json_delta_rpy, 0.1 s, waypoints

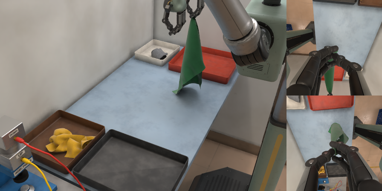R 392 -125 454, 0 0 -100, -100 3 0, 0, tips 0 -7 143, 23 -3 144, 0 10 148, -23 -2 144. L 398 116 456, 1 0 -100, 100 -2 1, 0, tips 0 3 143, 23 1 144, 0 -7 147, -23 1 144. Base. Camera -25 1227 933, 37 -74 -56, -89 -45 0

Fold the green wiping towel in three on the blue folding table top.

{"right": {"position": {"x": 0.9, "y": -0.7, "z": -0.5}, "rotation": {"roll": 0.0, "pitch": 0.2, "yaw": 0.0}, "thumb": {"thumb_x": 0.0, "thumb_y": 7.2, "thumb_z": -3.4}, "index": {"index_x": 0.0, "index_y": 0.6, "index_z": 0.3}, "middle": {"middle_x": 0.0, "middle_y": -10.1, "middle_z": -4.3}, "ring": {"ring_x": 0.0, "ring_y": 0.2, "ring_z": -0.5}}, "left": {"position": {"x": 0.7, "y": -1.2, "z": -1.7}, "rotation": {"roll": 0.1, "pitch": -0.7, "yaw": -0.1}, "grip": 0.01, "thumb": {"thumb_x": 0.0, "thumb_y": -4.9, "thumb_z": -3.3}, "index": {"index_x": 0.0, "index_y": 0.9, "index_z": -0.1}, "middle": {"middle_x": 0.0, "middle_y": 7.5, "middle_z": -3.0}, "ring": {"ring_x": 0.0, "ring_y": 0.3, "ring_z": 0.7}}, "base": {"forward": -0.4, "left": 0.2, "turn_left": 0.0}}
